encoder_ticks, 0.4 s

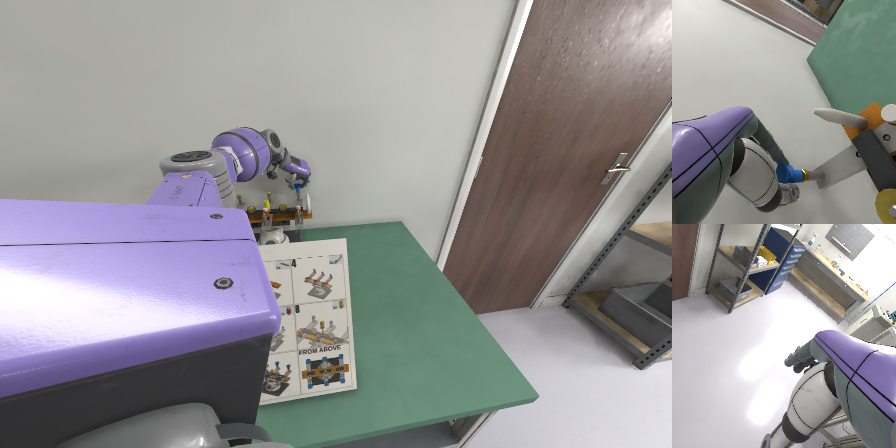R joints 45 110 21 99 103 -92 23, 380 -438 475, 0 0 -100, 98 -18 0, 96, tips 15 -12 123, 21 106 124, 4 106 125, -13 107 122. L joints 100 92 -74 40 109 -47 -74, 352 832 205, 2 54 -84, -100 7 2, 10, tips 15 -29 124, 15 -64 125, 6 -45 63, -10 -42 56. Torso joints 431. Base. Head 63 32. Camera 127 80 516, 39 76 -52, 89 -45 0
2565,3299,2286,3169,3224,1007,2310,96,15,-12,123,21,106,124,4,106,125,-13,107,122,3183,3089,1210,2507,3291,1515,1205,10,15,-29,124,15,-64,125,6,-45,63,-10,-42,56,431,0,0,2048,2766,2407

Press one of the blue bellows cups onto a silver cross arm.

2565,3299,2286,3169,3224,1006,2310,96,15,-12,123,21,106,124,4,106,125,-13,107,122,3183,3089,1210,2507,3291,1515,1205,13,15,-27,124,15,-67,126,6,-45,63,-10,-42,56,431,0,0,2048,2764,2407
